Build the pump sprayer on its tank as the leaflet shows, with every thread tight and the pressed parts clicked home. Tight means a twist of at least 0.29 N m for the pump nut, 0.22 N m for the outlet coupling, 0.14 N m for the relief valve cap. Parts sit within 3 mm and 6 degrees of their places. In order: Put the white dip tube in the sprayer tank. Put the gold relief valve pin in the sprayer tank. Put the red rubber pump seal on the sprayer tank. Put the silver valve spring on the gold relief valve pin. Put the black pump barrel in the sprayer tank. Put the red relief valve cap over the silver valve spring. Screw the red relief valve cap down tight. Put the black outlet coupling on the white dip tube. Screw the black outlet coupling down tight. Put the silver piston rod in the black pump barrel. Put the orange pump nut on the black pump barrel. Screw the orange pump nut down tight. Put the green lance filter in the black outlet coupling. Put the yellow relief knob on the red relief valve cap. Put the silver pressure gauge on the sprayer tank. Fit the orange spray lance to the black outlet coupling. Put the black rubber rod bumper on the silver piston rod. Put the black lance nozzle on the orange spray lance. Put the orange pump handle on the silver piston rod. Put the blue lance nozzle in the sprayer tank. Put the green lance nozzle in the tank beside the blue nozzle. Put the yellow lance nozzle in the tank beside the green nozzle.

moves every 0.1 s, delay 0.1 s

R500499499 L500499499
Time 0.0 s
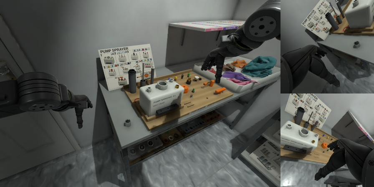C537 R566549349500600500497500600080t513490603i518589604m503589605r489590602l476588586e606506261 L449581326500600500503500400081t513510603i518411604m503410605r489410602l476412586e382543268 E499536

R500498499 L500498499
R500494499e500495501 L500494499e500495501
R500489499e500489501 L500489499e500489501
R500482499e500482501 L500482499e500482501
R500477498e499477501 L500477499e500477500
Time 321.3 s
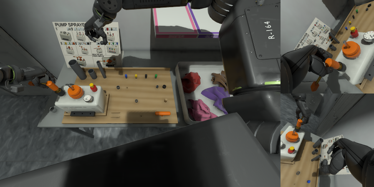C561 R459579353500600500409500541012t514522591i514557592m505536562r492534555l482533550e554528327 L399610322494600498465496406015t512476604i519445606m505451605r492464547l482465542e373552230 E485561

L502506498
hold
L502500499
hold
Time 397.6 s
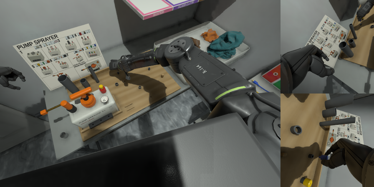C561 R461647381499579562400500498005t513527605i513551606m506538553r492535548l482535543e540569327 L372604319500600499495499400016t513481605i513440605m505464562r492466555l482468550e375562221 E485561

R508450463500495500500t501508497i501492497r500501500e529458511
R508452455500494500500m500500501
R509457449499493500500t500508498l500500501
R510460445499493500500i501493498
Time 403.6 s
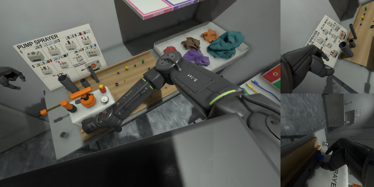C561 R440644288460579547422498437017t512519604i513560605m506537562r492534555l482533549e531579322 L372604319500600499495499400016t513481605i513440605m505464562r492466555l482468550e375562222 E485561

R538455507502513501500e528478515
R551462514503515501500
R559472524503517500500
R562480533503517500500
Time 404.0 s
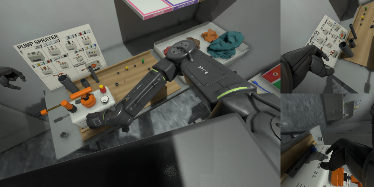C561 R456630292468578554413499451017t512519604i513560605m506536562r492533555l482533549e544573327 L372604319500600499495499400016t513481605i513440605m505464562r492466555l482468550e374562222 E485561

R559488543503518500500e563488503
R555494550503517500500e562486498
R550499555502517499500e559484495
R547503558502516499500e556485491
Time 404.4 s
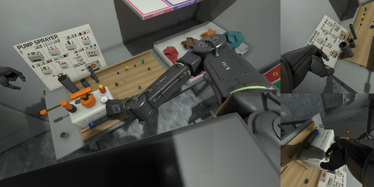C561 R477627312481576562404500471017t512519604i513560605m506536562r492533555l482533549e566568327 L372604319500600499495499400016t513481605i513440605m505464562r492466555l482468550e374562222 E485561

R543505561502515500500e548485489
R538506563503515500500e540488489
R535507565503514500500e531491489
R533510567502514500500e525494490
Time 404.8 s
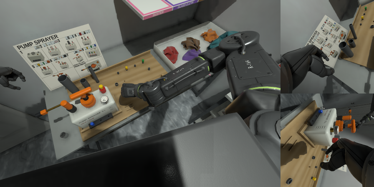C561 R489629331491574566401500487017t512519604i513560605m506536562r492533555l482533549e581564323 L372604319500600499495499400016t513481605i513440605m505464562r492466555l482468550e374562222 E485561

R530511568502513500500e516496493
R526512568502513500500e506499497
R522513569503512500500e498500501
R519514569503512500500e492504503
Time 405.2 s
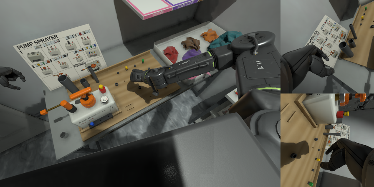C561 R498634356502573568400500502017t512519604i513560605m506536562r492533555l482533549e585563321 L372604319500600499495499400016t513481605i513440605m505464562r492466555l482468550e374562222 E485561

R516516570502512500500
R514518571502512500500
R510520571502512500500
R508521570502511500500
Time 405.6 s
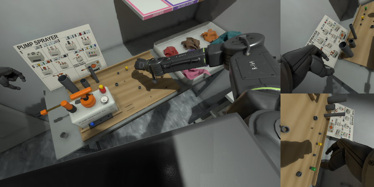C561 R504640381512572569401501517017t512519604i513560605m506536562r492533555l482533549e579566324 L372604319500600499496499400016t513481605i513440605m505464562r492466555l482468550e374562222 E485561

R505523568502511500500
R504525563503511500500
R503526549503510500500
R502525534502509500500
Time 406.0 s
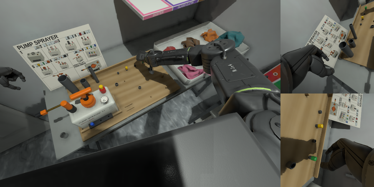C561 R506649404521570568404500529017t512519604i513560605m506536562r492533555l482533549e564575325 L372604319500600499496499400016t513481605i513440605m505464562r492466555l482468550e374562221 E485561

R501517517
hold
hold
hold
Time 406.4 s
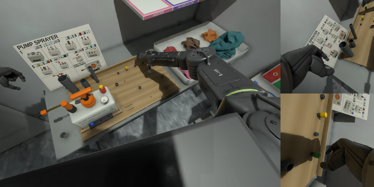C561 R506653409524570568406500534017t512519604i513560605m506536562r492533555l482533549e557579324 L372604319500600499495499400016t513481605i513440605m505464562r492466555l482468550e374562221 E485561

hold
hold
R500499499
R501503499
R502509498
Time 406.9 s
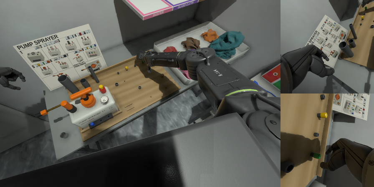C561 R506654409524569568406500534017t512519604i513560605m506536562r492533555l482533549e557580324 L372604319500600499495499400016t513481605i513440605m505464562r492466555l482468550e374562221 E485561

R502514497501500501500
R501517498
R501514498
R501508498500500500500
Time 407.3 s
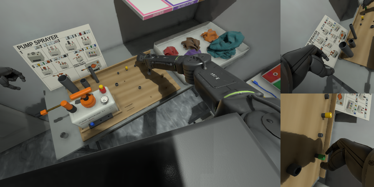C561 R506659409524569568406499534017t512519604i513560605m506536562r492533555l482533549e554585322 L372604319500600499495499400016t513481605i513440605m505464562r492466555l482468550e374562221 E485561

hold
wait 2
Rt501505500i500495500
R501499499
Rt500505500i500495500
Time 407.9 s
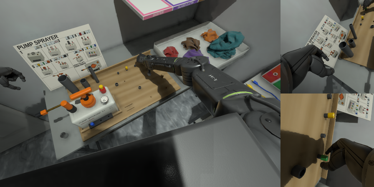C561 R506660409524569568406499534014t513521605i513558606m506536562r492533555l482533549e553586322 L372604319500600499495499400016t513481605i513440605m505464562r492466555l482468550e374562221 E485561

Rt500504500i500494500
Rt500504500i500495500
Rt500504500i500494500
Rt500501500i500498500
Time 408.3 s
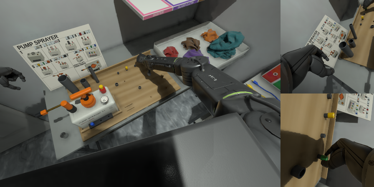C561 R506660409524569568406499534006t513525605i513552606m506536562r492533555l482533549e553586322 L372604319500600499495499400016t513481605i513440605m505464562r492466555l482468550e374562221 E485561

Rt500505499i501493498m500500499r500500499
Rt501509497i502489496m500500497r500500498l501500498
Rt501512496i502487495r500500497
R501497499m500500497
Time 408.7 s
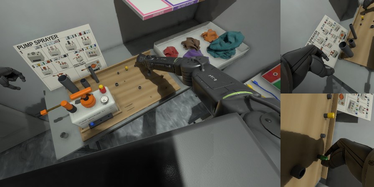C561 R506660409524569568406499534005t513526604i513550605m506537560r492533554l482533548e553586322 L372604319500600499495499400016t513481605i513440605m505464562r492466555l482468550e374562221 E485561

R501492499t501513496i502487496m500500497r500500498l501500498
R501487499r500500498
R502485499m500500497r500500498l500500498
R501487499
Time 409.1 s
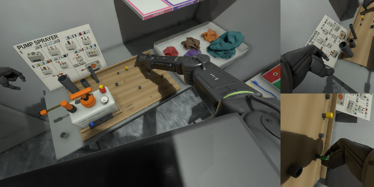C561 R506657409524569568406499534004t513526604i513550606m506537557r492533552l483533546e556583323 L372604319500600499495499400016t513481605i513440605m505464562r492466555l482468550e374562221 E485561

Rm500500497r500500498l500500498
R501496499
hold
Rm500501498r500501498l500501499
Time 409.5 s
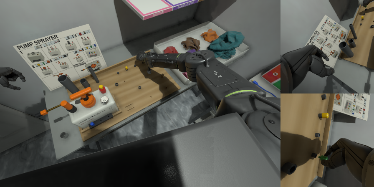C561 R506655409524569568406499534004t513526604i513550606m506537554r492533550l482533544e557581324 L372604319500600499495499400016t513481605i513440605m505464562r492466555l482468550e374562221 E485561

hold
R502496493500499500500t501511497i502489496e505494502
R502490482500496500500t501510497i502490496r499501499l500501499e520488503
R502486466500494500500t501509498i502491497e535484502
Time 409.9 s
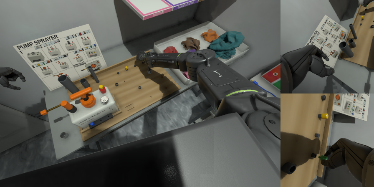C561 R506653407523569568405500532005t513526604i513550606m506538553r492534548l482534543e560579324 L372604319500600499495499400016t513481605i513440605m505464562r492466555l482468550e374562221 E485561

R502484450500492500500e546484497
R501486438500491500500i501492498r500501500e547486493
R499488432500490500500t501508498m500500501
R496491431500490500500l500500501
